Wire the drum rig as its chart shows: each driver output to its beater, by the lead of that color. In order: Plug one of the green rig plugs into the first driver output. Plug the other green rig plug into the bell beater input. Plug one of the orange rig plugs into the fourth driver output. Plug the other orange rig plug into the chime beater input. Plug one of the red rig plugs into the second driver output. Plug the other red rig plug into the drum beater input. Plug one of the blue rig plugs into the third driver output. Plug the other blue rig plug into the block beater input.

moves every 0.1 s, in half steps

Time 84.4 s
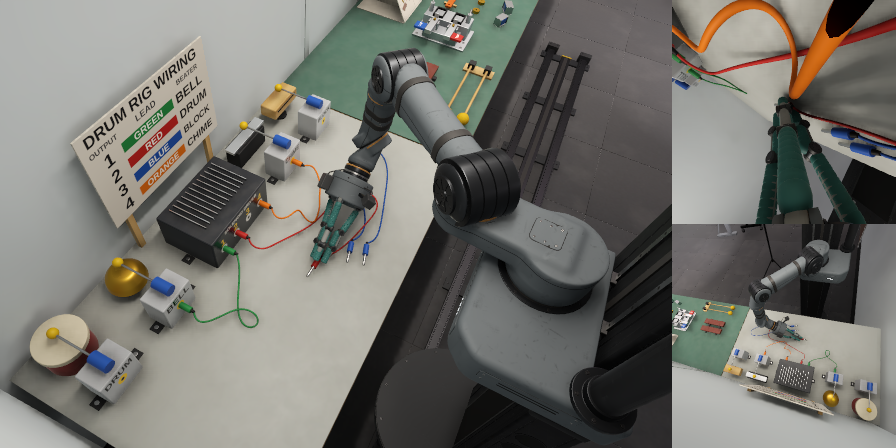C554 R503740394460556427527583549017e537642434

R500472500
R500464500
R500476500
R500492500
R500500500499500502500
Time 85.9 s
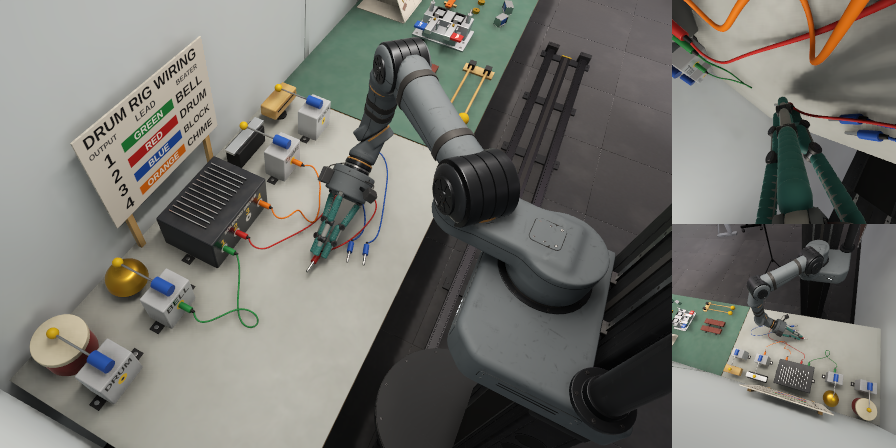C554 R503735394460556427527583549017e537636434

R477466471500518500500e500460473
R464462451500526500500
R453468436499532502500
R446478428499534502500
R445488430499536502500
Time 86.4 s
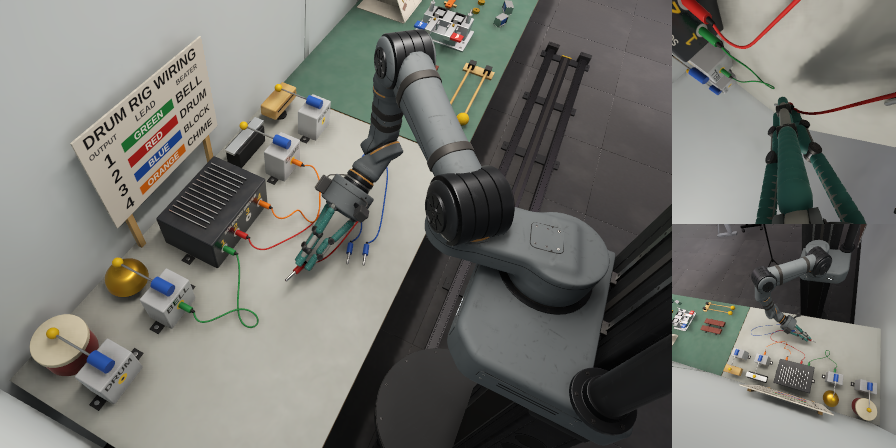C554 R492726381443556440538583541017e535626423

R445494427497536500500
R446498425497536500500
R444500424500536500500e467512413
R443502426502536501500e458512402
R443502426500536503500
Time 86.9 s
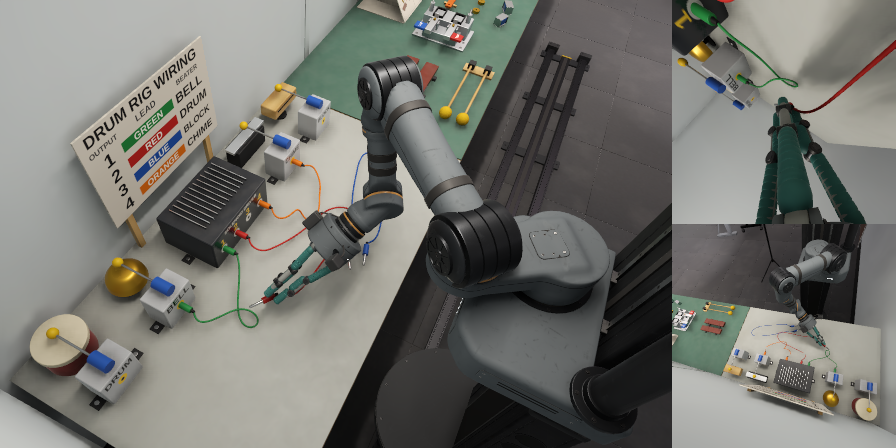C554 R477726361427556461550583526017e526627403

R442502427499538502500
R442502427499538502500
R442502427502538501500
R441502424502538501500
R440500423502538504500
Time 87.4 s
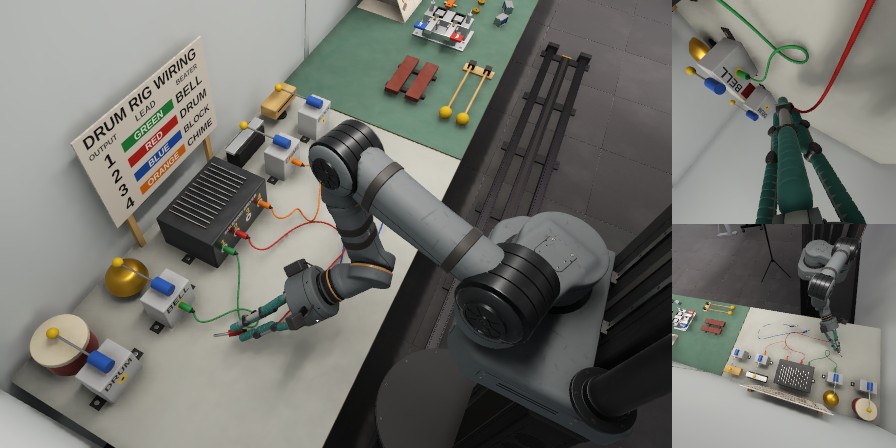C554 R463727341419557488557582508017e507629364

R440498423502538504500
R438496422500538503500
R437496424500540503500
R435498422500540503500
R434500424500538503500
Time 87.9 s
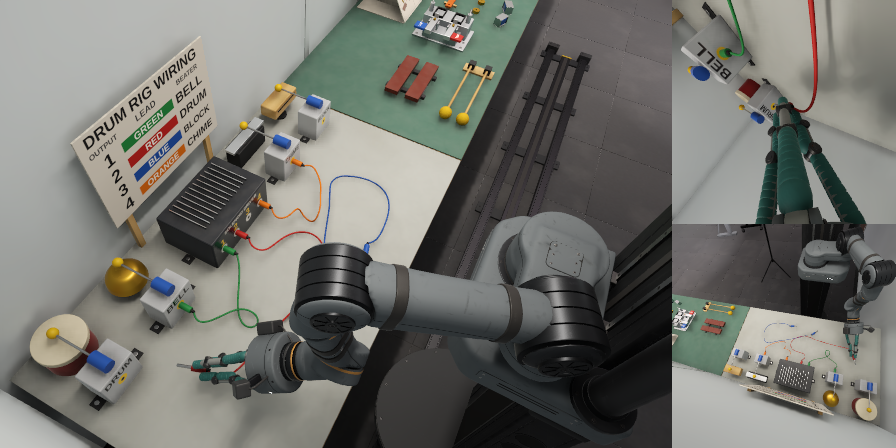C554 R447728323419556517555583490017e503627311

R431504429499538502500
R430510446499534502500
R433514463497528500500
R443516486497516500500
R459514502499506502500
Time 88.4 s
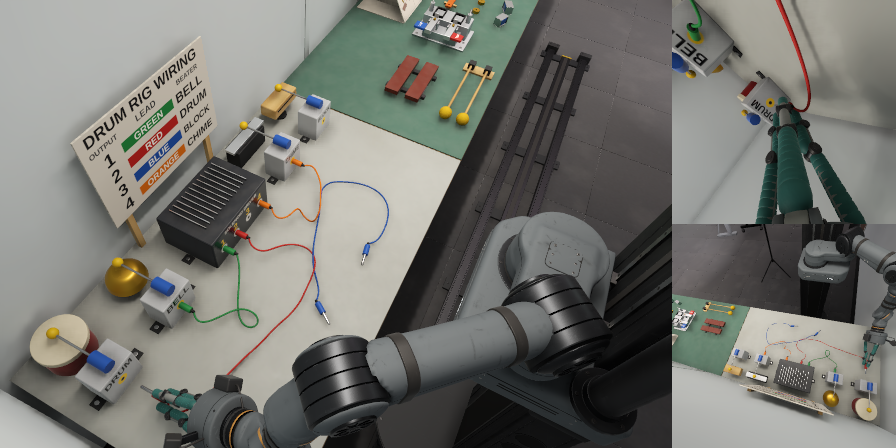C554 R431731311427556539550583475017e503633289

R475508507
hold
hold
hold
hold
hold
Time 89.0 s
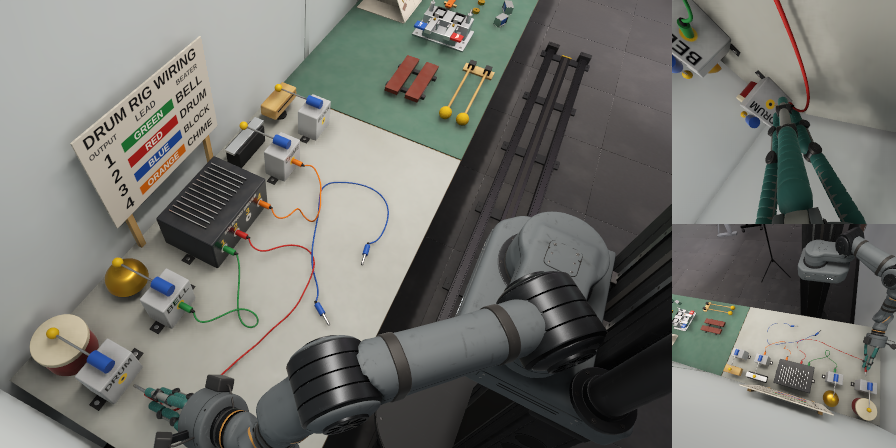C554 R428732312426555539549583475017e502635290

R497498500
R496498499
hold
hold
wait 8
R497500500500502500500
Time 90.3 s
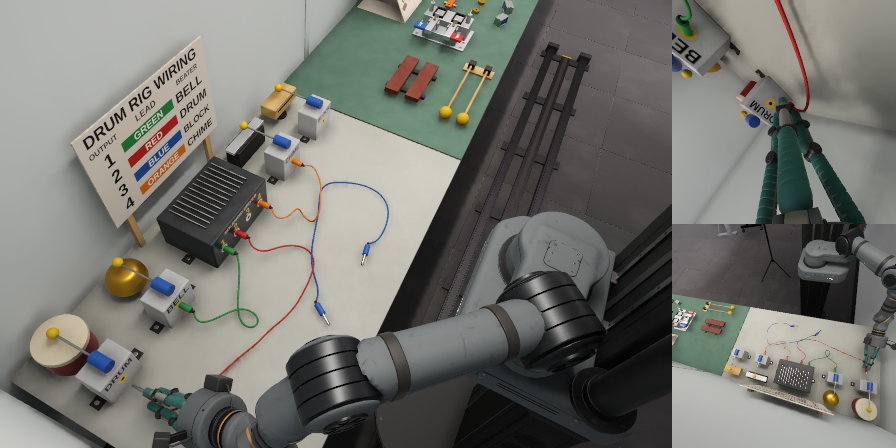C554 R427732312426555539549583475017e502635290

R492502504500504500500
R483502510
R472500514
R475498514
R479500512
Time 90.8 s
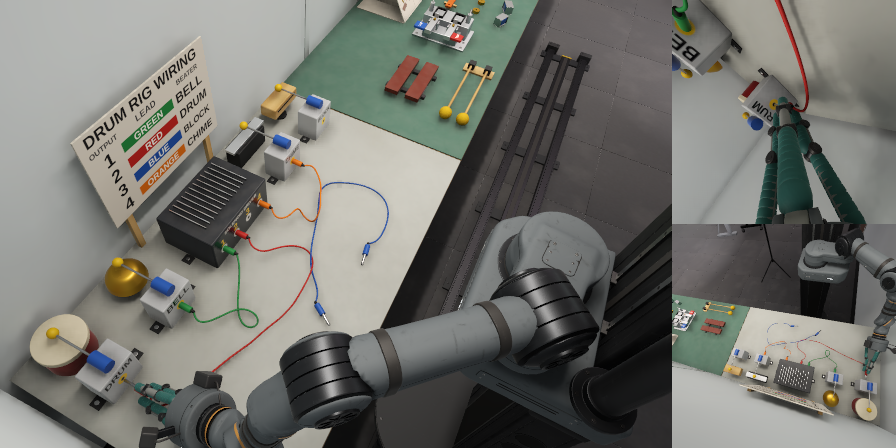C554 R423732315427555540549583474017e500637292

R481500509
R481500509
R482498511
R480496513500498503500
R475496517
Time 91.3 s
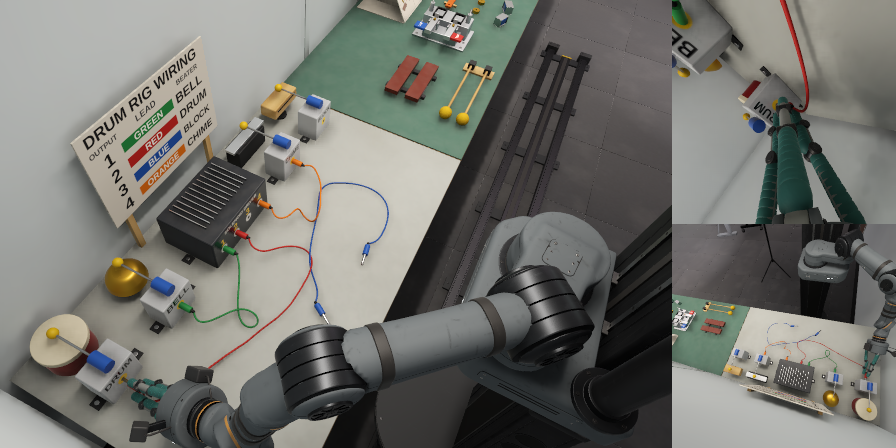C554 R419732317427555540549583474017e498638294

R475498517502500504500
R475496517
R471496519
R471496519
hold
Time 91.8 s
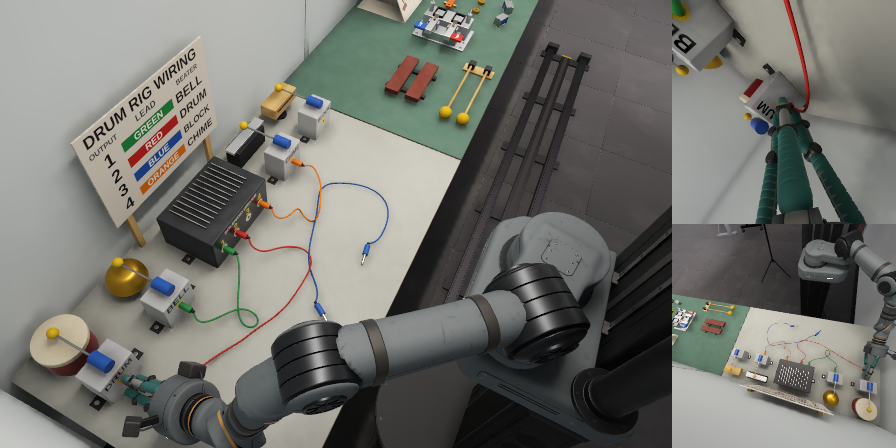C554 R416732318427555540549583474017e497639296

R495500504500500500500
R504500498
R505500496
R505500496500500500510
R504500498498500499507
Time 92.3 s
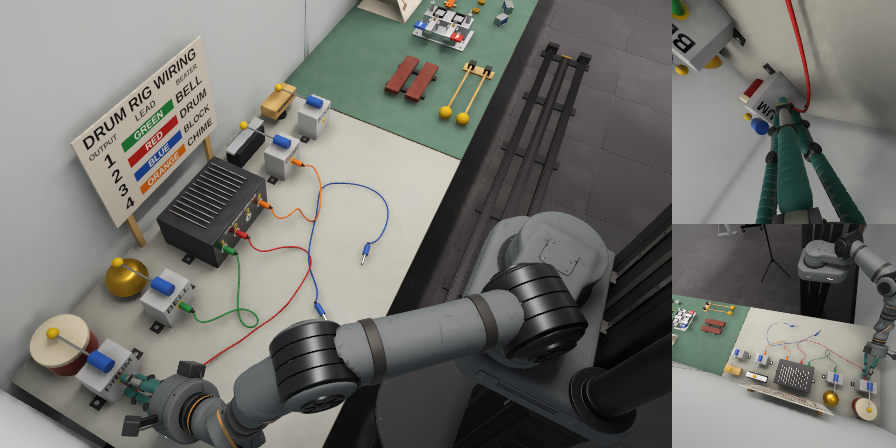C554 R416732318427555540549584475017e497639296

R503500500
hold
hold
hold
hold
hold
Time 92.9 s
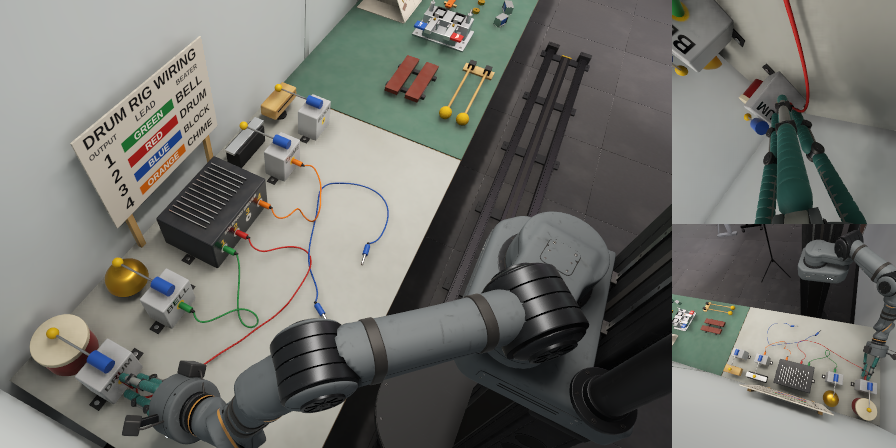C554 R416732318427556539549583474024e497638296

R514478491500500500510
R529460484500498500500
R544458488502486501500
R553472499503472500500
R554486515501464498500
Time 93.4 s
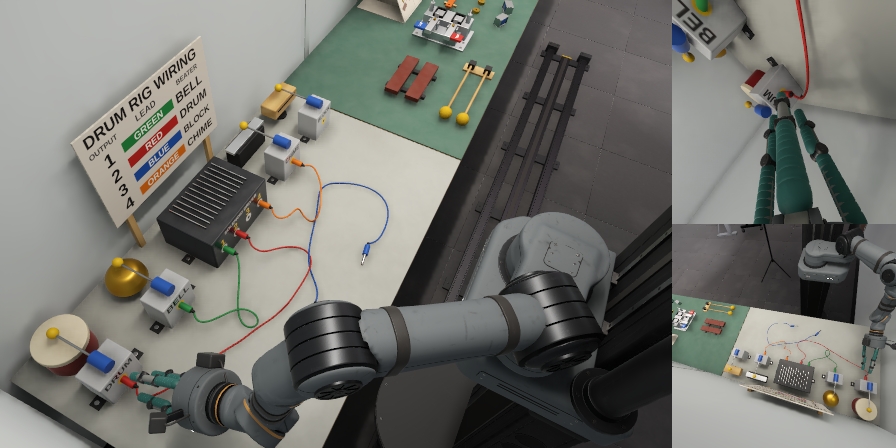C554 R426724316422555529552583482034e501627297

R553494526500464497500
R553498532498462499500
R552500534498460499500
R551504538498462499500
R549504541498462499500
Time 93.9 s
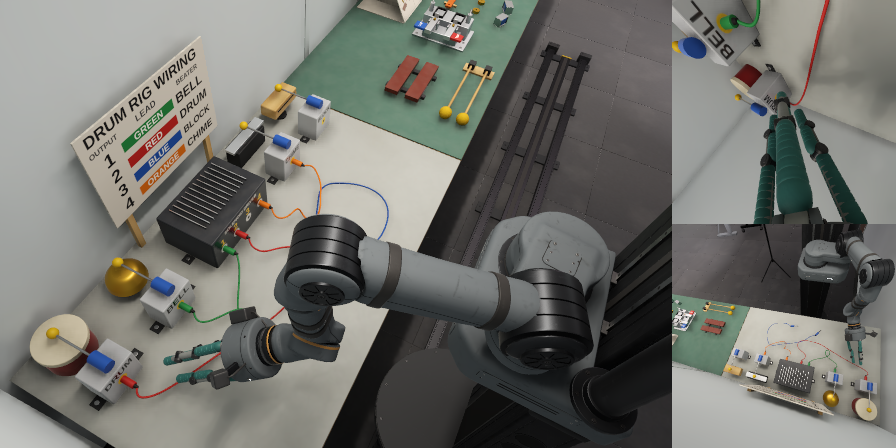C554 R440723325417556501556583500034e500622322

R550504540500460497500
R549502541500460497500e508502645
R549502541498460499500e518502645
R550502540498460499500
R550502540500460500500
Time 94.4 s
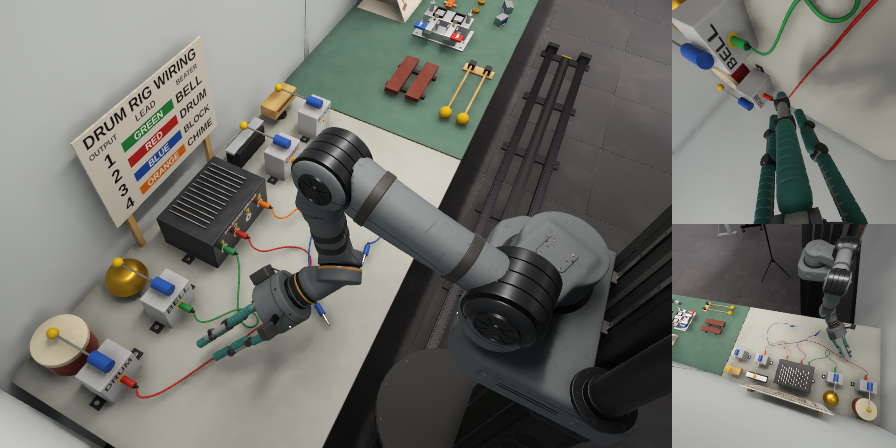C554 R453723335423557473554582520034e503622358

R549502541500460500500
R549502541498458499500
R549502541500458497500
R549502541501460498500
R549502541501460498500
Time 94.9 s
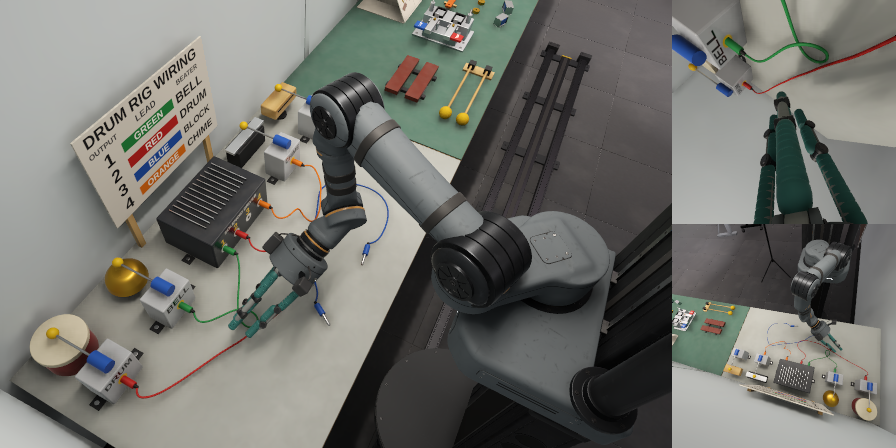C554 R466723346438558447543582538034e509622386

R549504541500460497500
R549504541501460498500
R549504541501460498500
R549504541501462498500
R549504541501462498500
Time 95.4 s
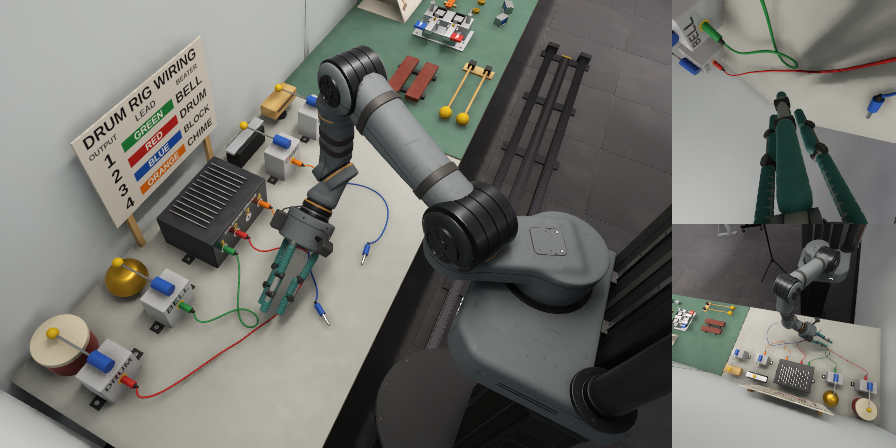C554 R479724357460558429528581551034e512622403

R549506538501462498500
R547508537501462498500
R547510537501462498500
R548512540503460500500
R546514539503460500500e496522509
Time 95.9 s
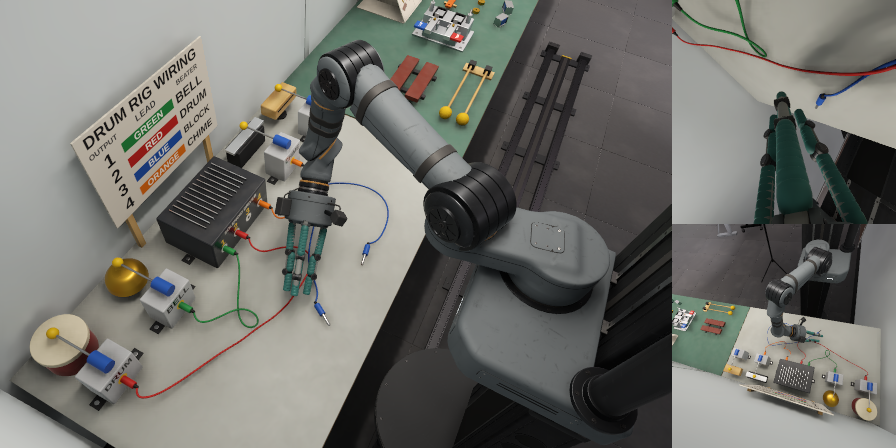C554 R492726367488559420508581559034e511625412

R545516536501462498500
R543520532501464498500
R539522531503466500500
R533518527502470501500
R519510514500482500500
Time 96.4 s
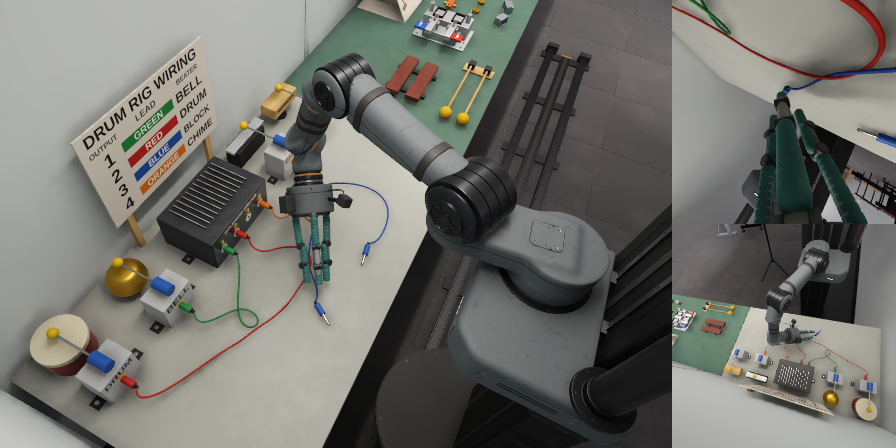C554 R502731375512559421491580559034e510633414

hold
hold
hold
R501504478
R502508457
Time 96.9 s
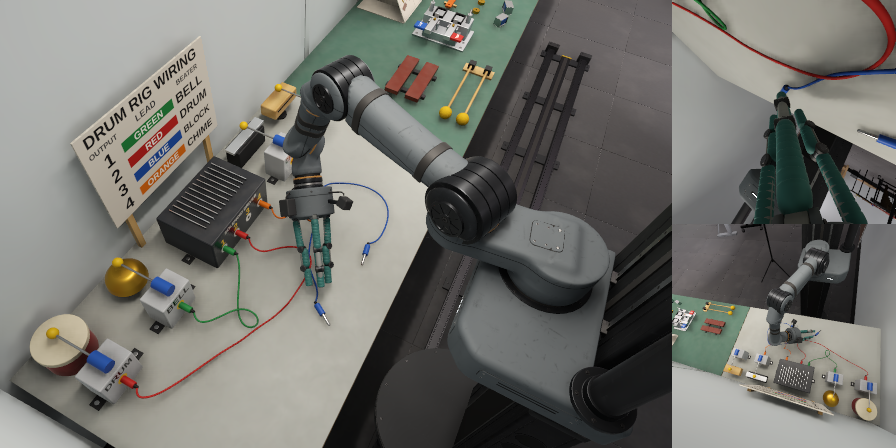C554 R503732372513559421490580559034e509634414

R502516444
R502524447502498501500
R502532464
R501536486
R500528497
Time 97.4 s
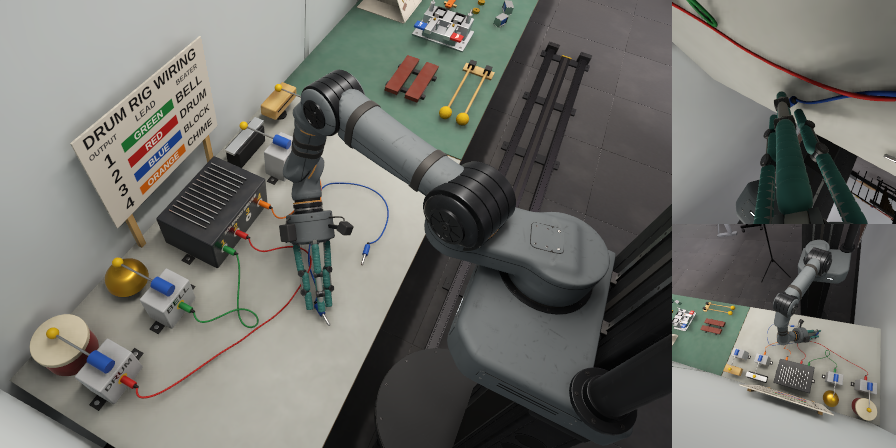C554 R503739363514560421489580559034e505638409

R499518502
R499510502
R499510502503502500466
R497512500
hold
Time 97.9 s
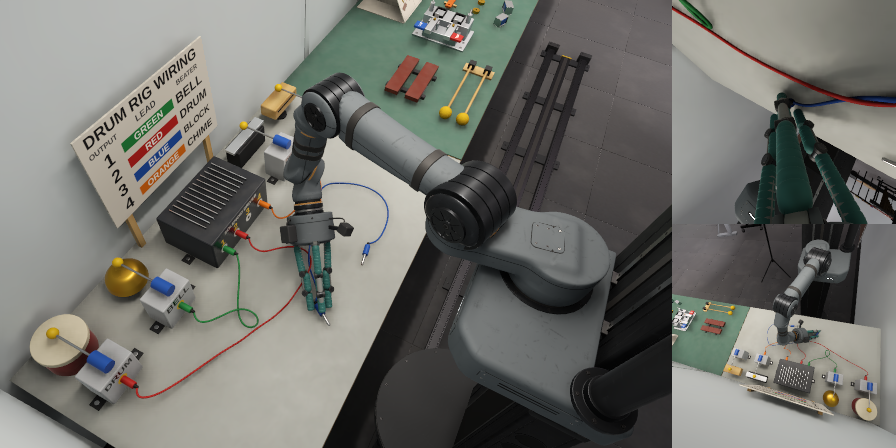C554 R504740363514559421490580559027e505639409

hold
R494506498502500501500
R497506498
hold
hold
R498502499
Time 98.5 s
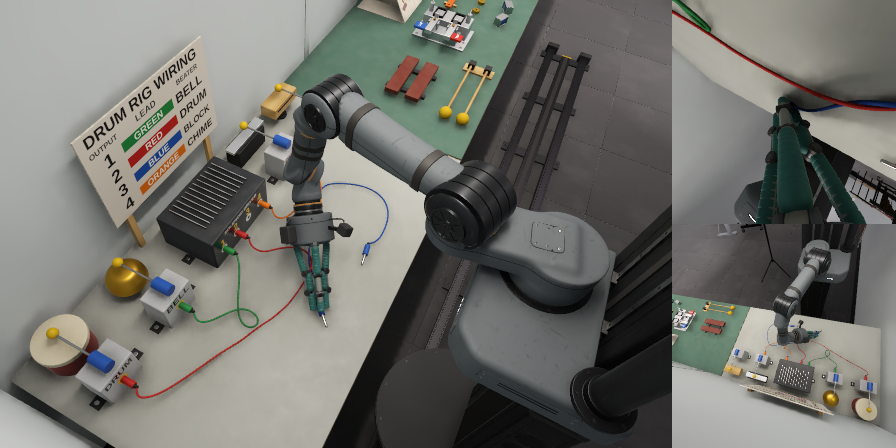C554 R503741363514560421490580559017e505640409

R498496499
R500486497
R500472497
R500466500
R500478500
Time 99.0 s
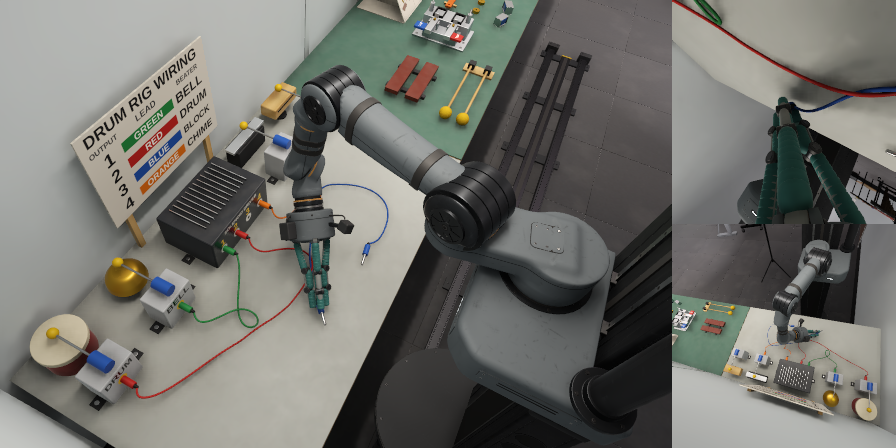C554 R503736363513561422489579560017e505634409

R500492500
hold
hold
hold
hold
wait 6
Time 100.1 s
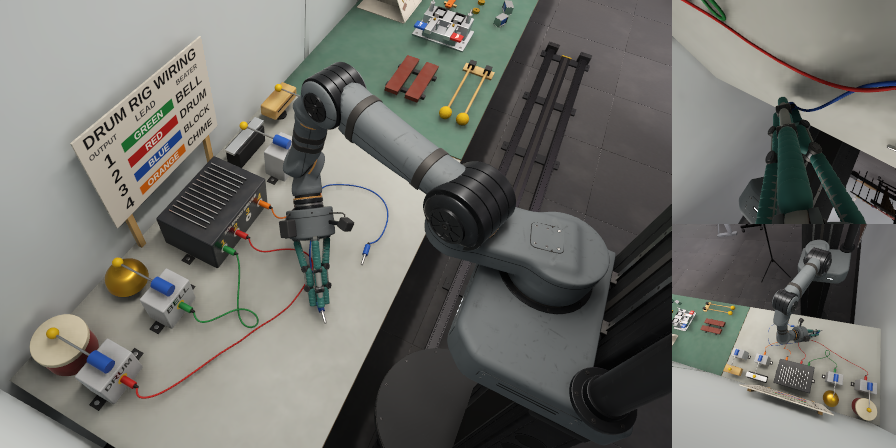C554 R503735363514560421490580559017e505634409

R497488508500512500500
R495478516500524500500
R493478522500532500500e542476524
R493480522498536499500
R492484521498536499500
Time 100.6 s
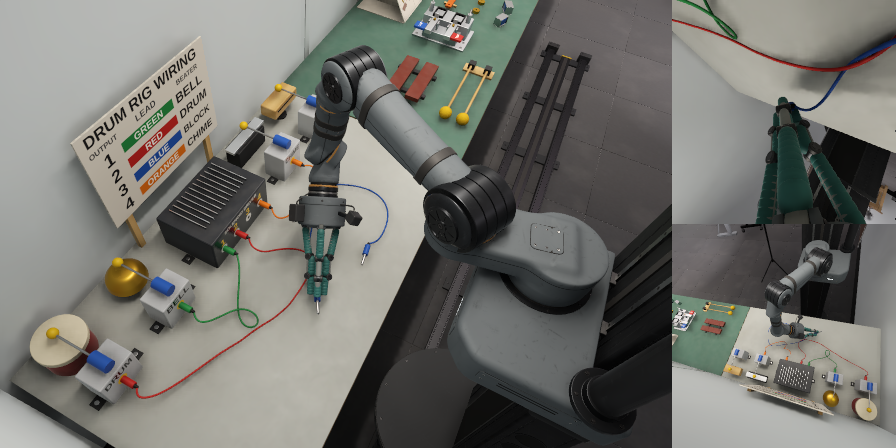C554 R501730367494560421505580560017e513629414

R492486524499536502500
R491488526499536502500
R491490526500536500500
R491492526500536500500
R491494526500538500500
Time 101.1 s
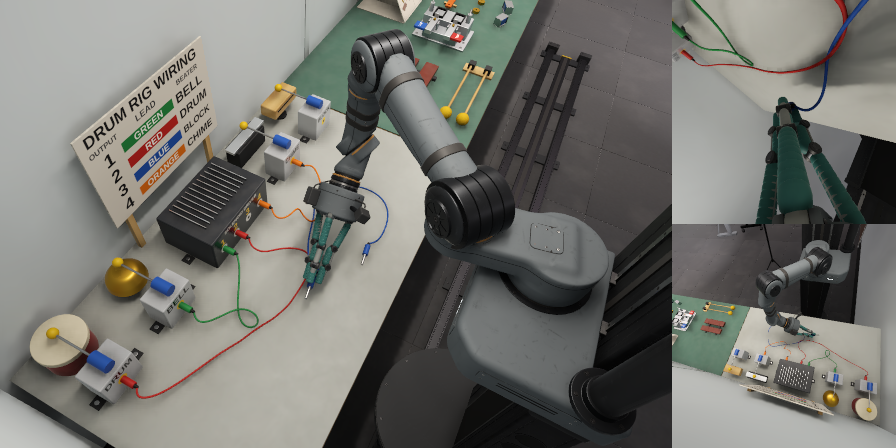C554 R499727374467560427525580555017e525624420

R491494526500536500500
R489496524500536500500
R489498524499536502500
R491498526499536502500
R491498526500538500500
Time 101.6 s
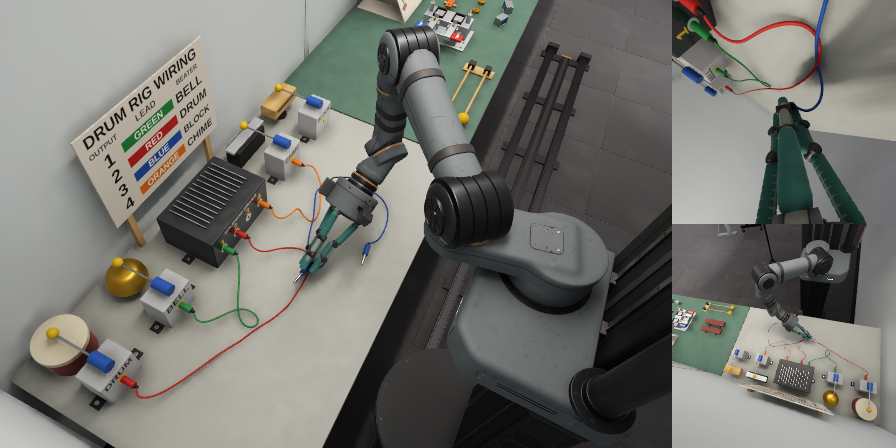C554 R496726381444560442541580543017e537623423

R491498526500538500500
R489500524500536500500
R488500526500536500500e531500481
R488500526500536500500e528502476
R489500524500536500500
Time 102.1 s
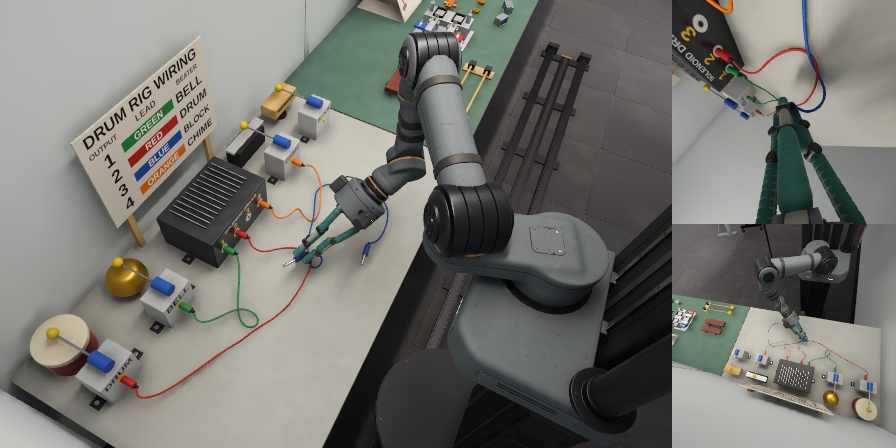C554 R493726388428560464554580527017e545623420

R489502524500536500500
R488504526500538500500
R488502523500536500500
R488502523502536501500
R487502525502538501500
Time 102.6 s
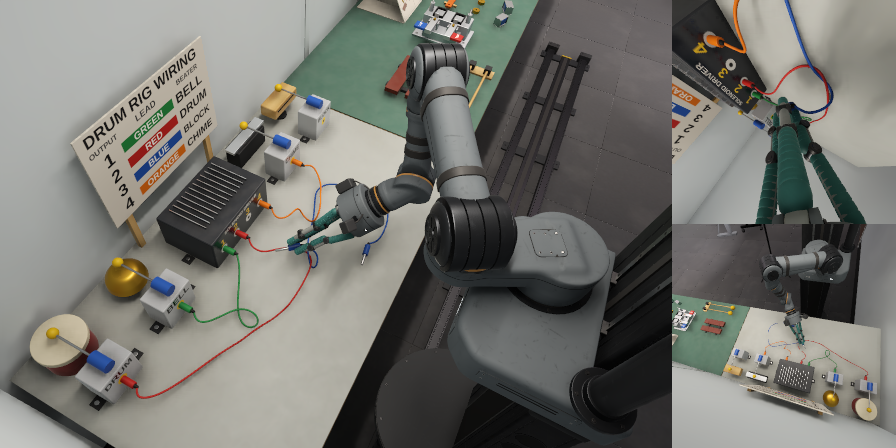C554 R490727395420560491559580507017e548624414

R487504525500538500500
R487504525500538500500
R485504524499538502500
R483504523502536501500
R483504523502536501500
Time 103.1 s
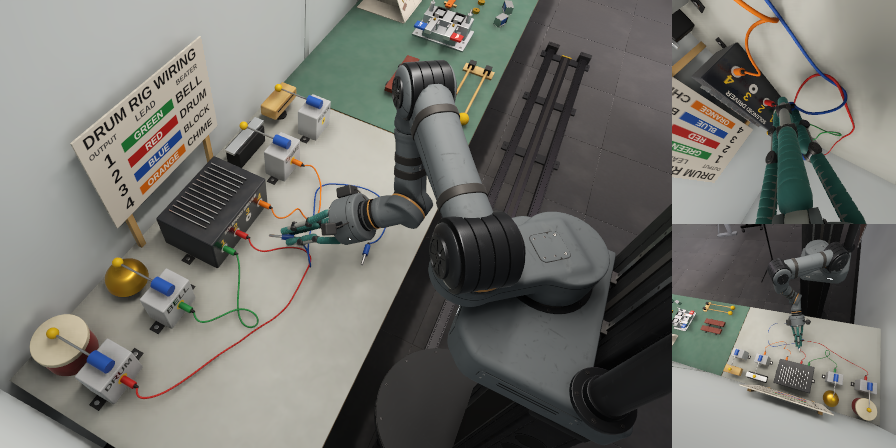C554 R486728401422560518558580487017e542627406

R482506521500538500500
R480506520500538500500
R480506517502538501500
R478508516502536501500
R473510517502526501500
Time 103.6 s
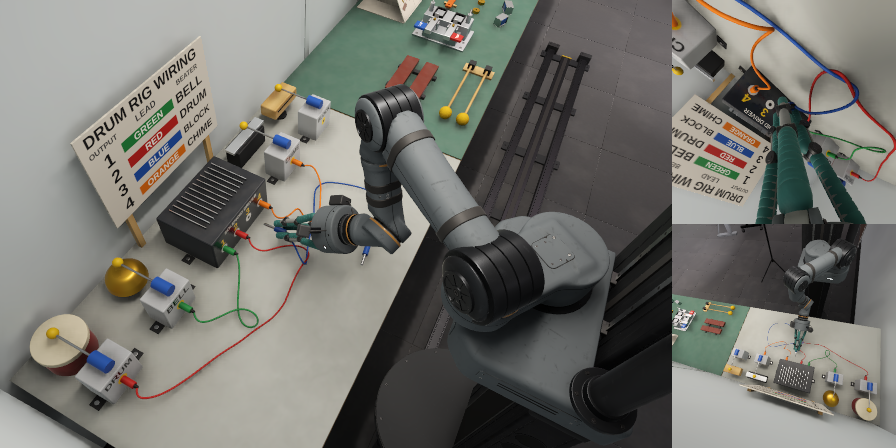C554 R481730406431560542551580469017e526629391

R469512515
R480508510500504500500
R492502504
hold
hold
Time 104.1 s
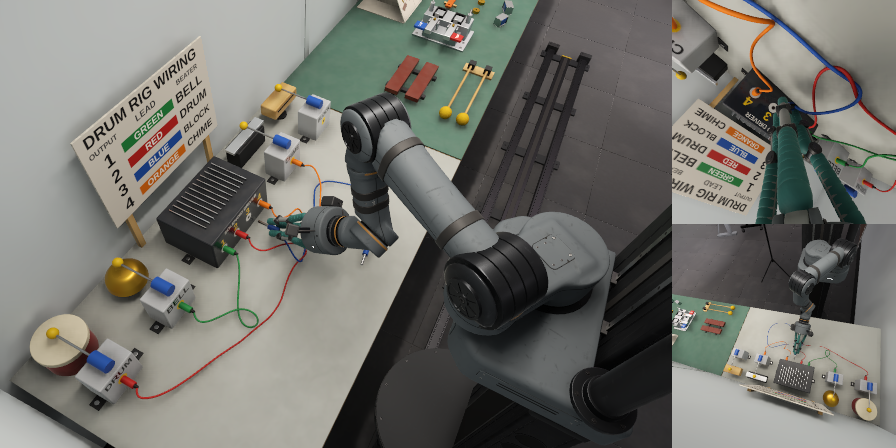C554 R477732408433559545549580467017e520630386

hold
hold
hold
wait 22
R496500502
R490500503
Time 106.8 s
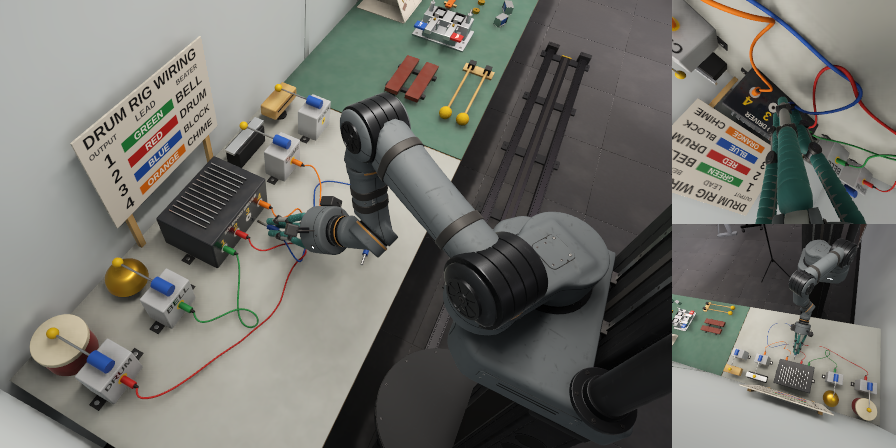C554 R477732408433559544549580467017e520630386

R478500509
R471500516
R471500516
R479498512
R483498510
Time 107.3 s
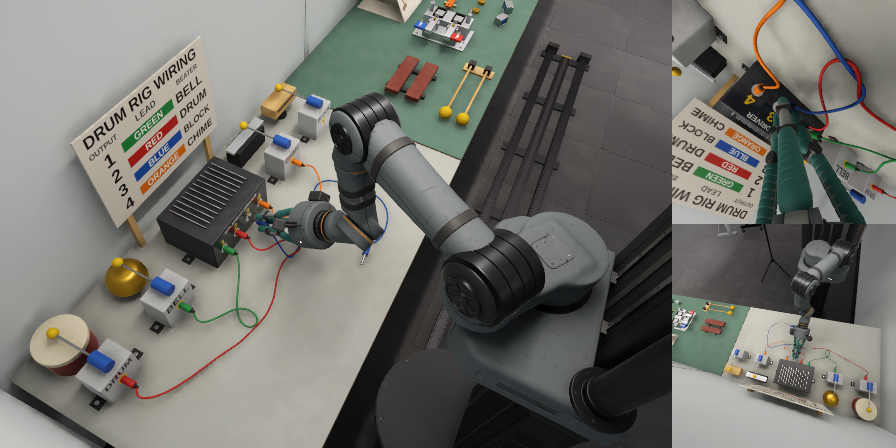C554 R470732411433560544550580467017e516629385

R483498510
R487500508
R491498506
R491498506502500501500
hold
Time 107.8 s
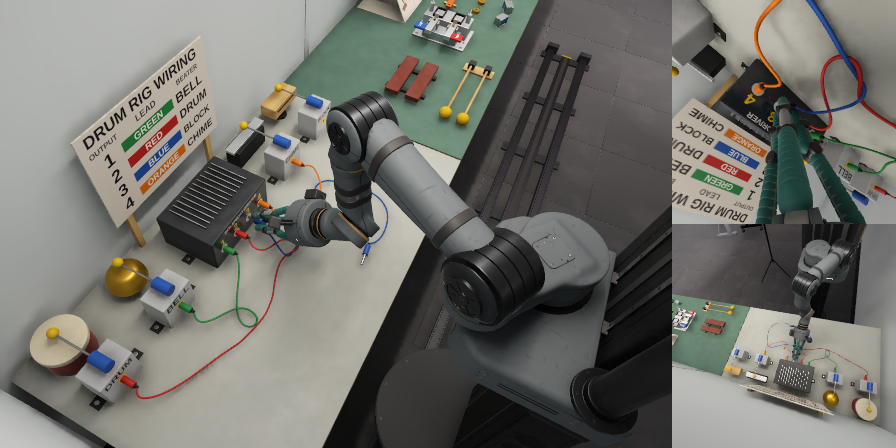C554 R469732412434561544550580466017e515628385

hold
R494500505
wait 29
R499498502502500501510
R504500498502498501506
R510502497504490505500
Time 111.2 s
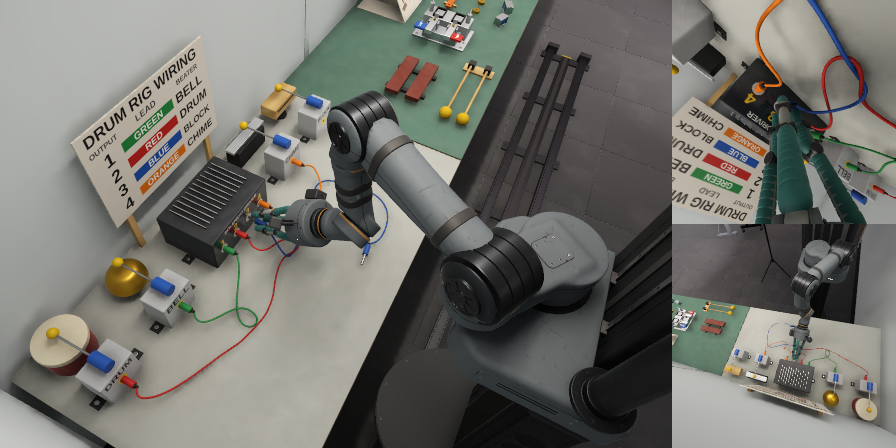C554 R469732412432560543550580468023e515628385

R515506496506484509500
R511504498504488508500
R503502500500494503477
hold
R500500497
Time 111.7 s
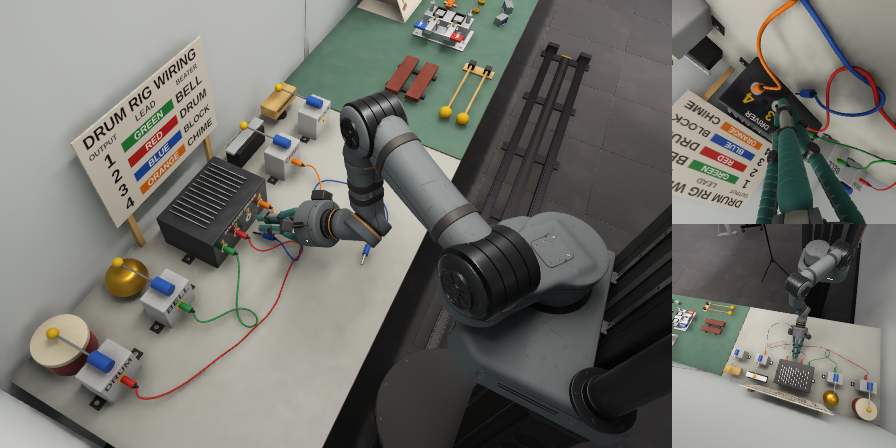C554 R471732411427556539549583473008e521632391

hold
R500500500
R499500502
R496500502
R490498507502500501500
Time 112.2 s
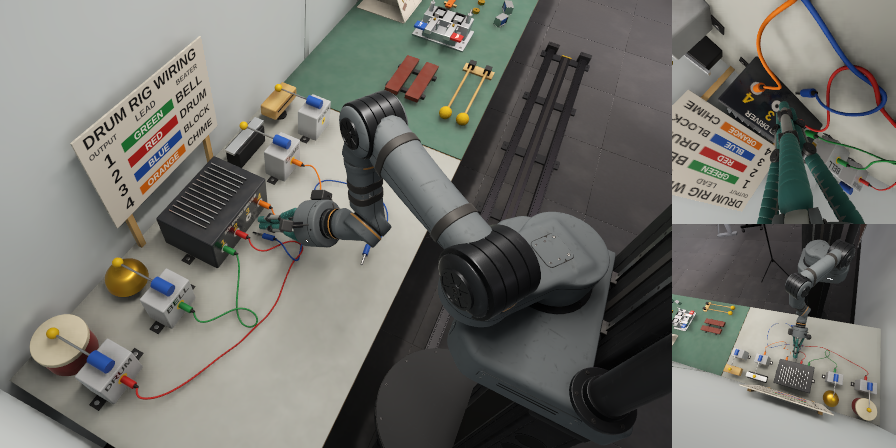C554 R470732412427556539549583473002e520632390

R483498510
R483498510
R483498510502500501500
R484500508
R487500508
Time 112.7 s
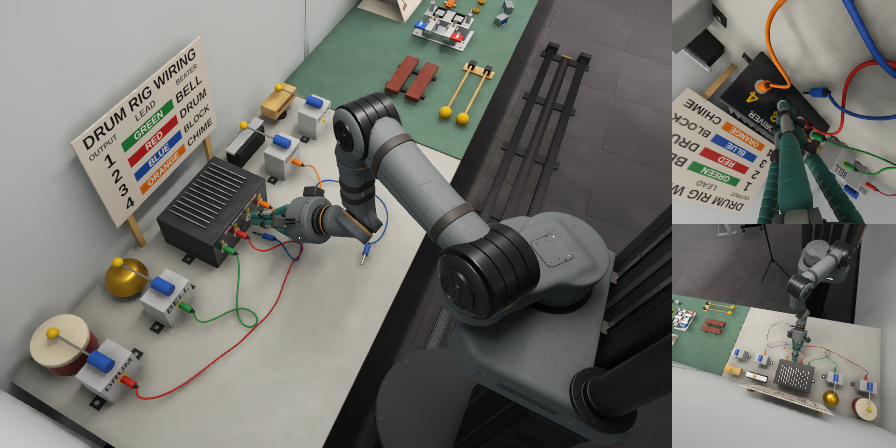C554 R466732414426555540548584474002e518633390

R491500506
hold
R508500496498500499500
R517502490
R514502491498500499500
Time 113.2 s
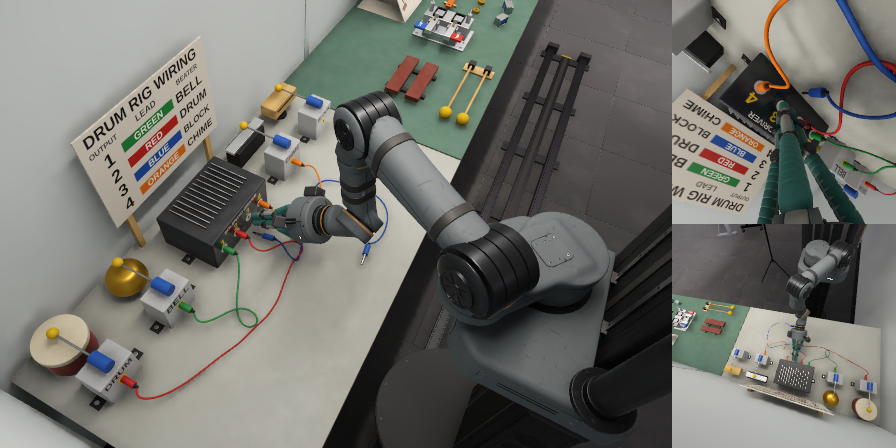C554 R467732414427556540549583474002e518632390

R505502496498500499522
R500500500
R497498500
R497498500
hold
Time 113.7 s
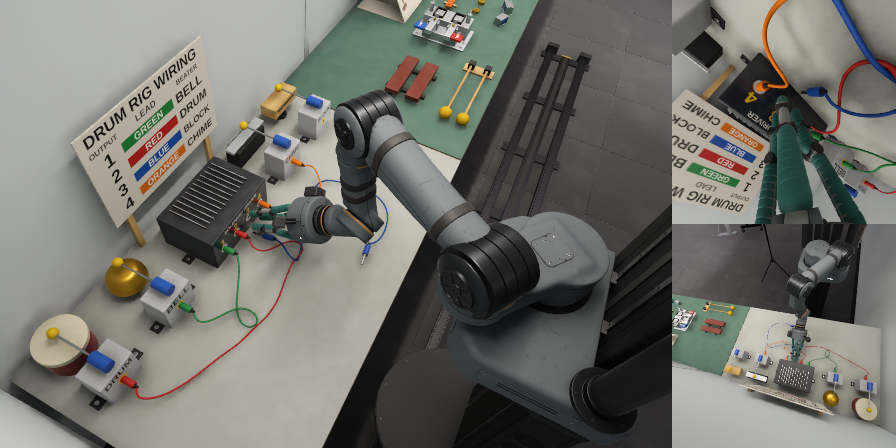C554 R467732413427556539549583473024e518632390

hold
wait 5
R502502501
hold
hold
hold
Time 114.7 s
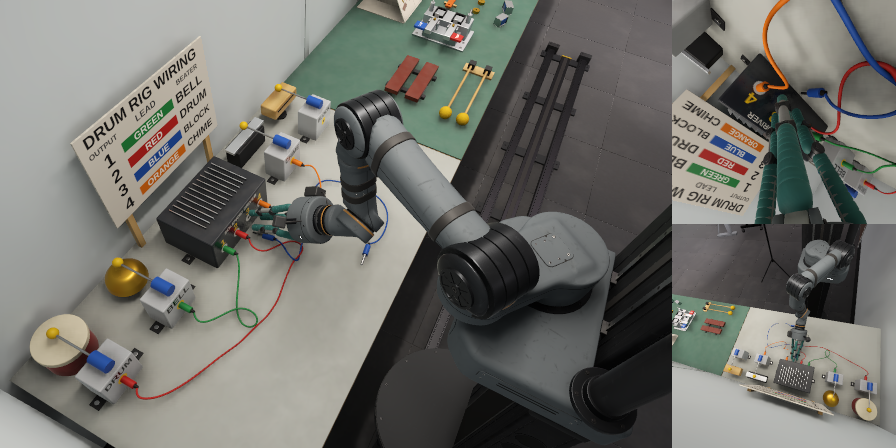C554 R467732414427556539549583473024e518632390

R512482494500500500510
R526464485500502500500
R544466470500512497500
R554480458500522497500
R551502451498526496500
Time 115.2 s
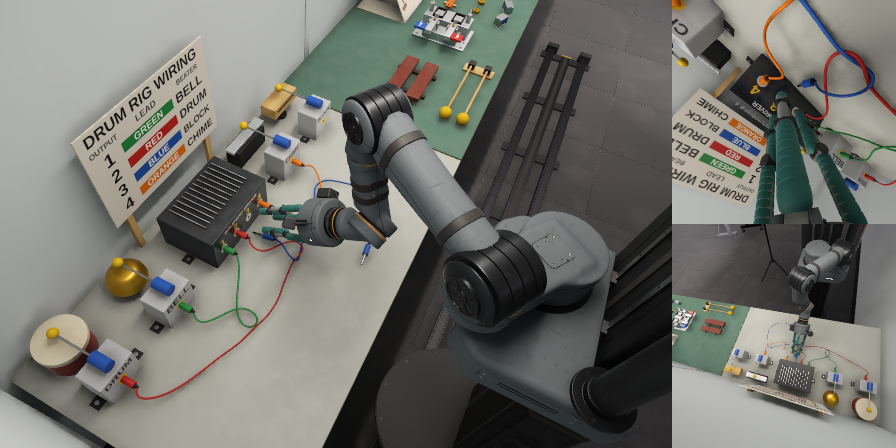C554 R476726408431557545548582469034e521626385

R544522453498524496500
R533530462497522498500
R523526472498516499500
R512514484501510498500
R505504494501504498500
